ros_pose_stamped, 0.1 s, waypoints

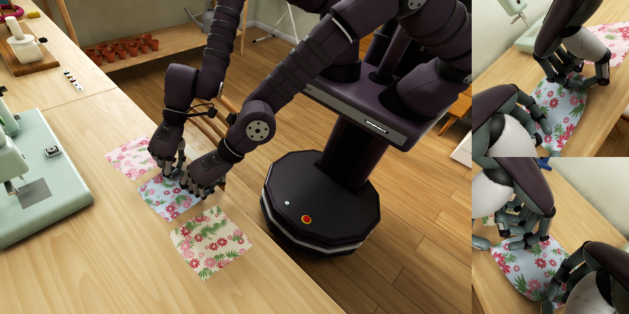R 733 -169 763, -3 4 -100, 89 46 0, 0, tips 17 32 122, 18 46 123, 7 37 68, -9 35 60, -23 35 54. L 708 -70 767, -2 -4 -100, -93 36 1, 10, tips 16 -23 121, 16 -61 123, 7 -35 80, -9 -32 71, -22 -32 63. Camera 960 271 1335, -50 -48 -72, -75 66 7
right_pose: {position: {x: 0.7326, y: -0.1690, z: 0.7632}, orientation: {x: -0.520, y: -0.854, z: -0.012, w: 0.022}}
right_gripper: {position: 0.0000}
right_thumb: {thumb_x: 0.0169, thumb_y: 0.0316, thumb_z: 0.1219}
right_index: {index_x: 0.0182, index_y: 0.0456, index_z: 0.1229}
right_middle: {middle_x: 0.0066, middle_y: 0.0369, middle_z: 0.0678}
right_ring: {ring_x: -0.0090, ring_y: 0.0351, ring_z: 0.0596}
right_little: {little_x: -0.0231, little_y: 0.0347, little_z: 0.0535}
left_pose: {position: {x: 0.7084, y: -0.0704, z: 0.7667}, orientation: {x: 0.567, y: -0.823, z: 0.011, w: 0.022}}
left_gripper: {position: 0.0105}
left_thumb: {thumb_x: 0.0157, thumb_y: -0.0227, thumb_z: 0.1211}
left_index: {index_x: 0.0158, index_y: -0.0614, index_z: 0.1233}
left_middle: {middle_x: 0.0068, middle_y: -0.0349, middle_z: 0.0800}
left_ring: {ring_x: -0.0088, ring_y: -0.0323, ring_z: 0.0706}
left_little: {little_x: -0.0223, little_y: -0.0317, little_z: 0.0631}

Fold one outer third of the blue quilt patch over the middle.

right_pose: {position: {x: 0.7328, y: -0.1686, z: 0.7620}, orientation: {x: -0.520, y: -0.854, z: -0.012, w: 0.022}}
right_thumb: {thumb_x: 0.0173, thumb_y: 0.0369, thumb_z: 0.1200}
right_index: {index_x: 0.0187, index_y: 0.0413, index_z: 0.1211}
right_middle: {middle_x: 0.0066, middle_y: 0.0371, middle_z: 0.0679}
right_ring: {ring_x: -0.0089, ring_y: 0.0343, ring_z: 0.0600}
right_little: {little_x: -0.0232, little_y: 0.0348, little_z: 0.0535}
left_pose: {position: {x: 0.7065, y: -0.0725, z: 0.7542}, orientation: {x: 0.564, y: -0.825, z: 0.017, w: 0.019}}
left_thumb: {thumb_x: 0.0157, thumb_y: -0.0224, thumb_z: 0.1210}
left_index: {index_x: 0.0158, index_y: -0.0607, index_z: 0.1225}
left_middle: {middle_x: 0.0067, middle_y: -0.0352, middle_z: 0.0793}
left_ring: {ring_x: -0.0088, ring_y: -0.0325, ring_z: 0.0703}
left_little: {little_x: -0.0223, little_y: -0.0318, little_z: 0.0625}
